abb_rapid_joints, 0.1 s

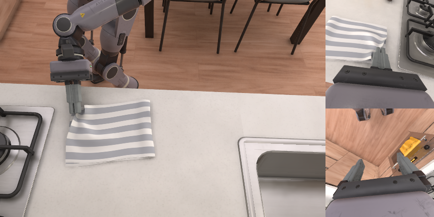R joints 113 7 -79 92 -66 103 -90, 341 12 605, 0 0 -100, 0 100 0, 94. L joints 25 86 -42 106 20 -67 -86, 452 619 408, 51 68 -53, 80 -60 0, 2. Torso joints 375. Camera 533 1007 972, -38 -36 -85, -73 69 3
T_ROB_R: MoveAbsJ [113.5,6.8,-78.6,91.5,-65.7,102.5,-90.3], vmax, fine, tool0;
T_ROB_R: g_MoveTo 94.0;
T_ROB_L: MoveAbsJ [24.7,86.3,-41.7,105.5,20.5,-66.7,-86.1], vmax, fine, tool0;
T_ROB_L: g_MoveTo 1.8;
Set_torso [374.6];

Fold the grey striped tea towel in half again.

T_ROB_L: MoveAbsJ [24.9,85.8,-41.6,105.3,20.3,-66.9,-86.4], vmax, fine, tool0;
T_ROB_L: g_MoveTo 3.9;
